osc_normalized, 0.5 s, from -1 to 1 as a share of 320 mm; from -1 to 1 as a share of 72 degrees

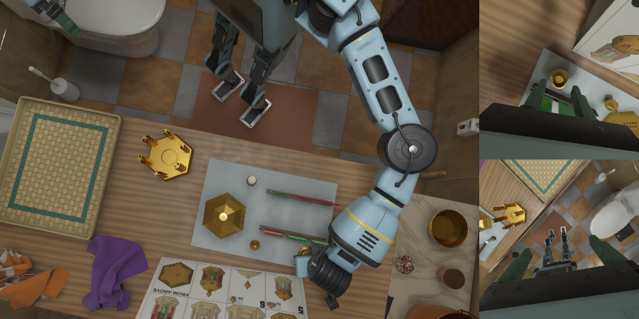R 414 -122 429, 0 0 -100, 0 -100 0, 110. L 417 639 75, 0 0 -100, 73 -69 0, 48. Base. Camera 431 386 1028, -9 -8 -99, -68 73 0

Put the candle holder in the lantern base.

[0.000, 0.000, 0.000, 0.000, 0.000, 0.000, -1.00, 0.000, 0.001, -0.070, 0.005, -0.003, -0.001, 0.13, 0.000, 0.000, 0.000]
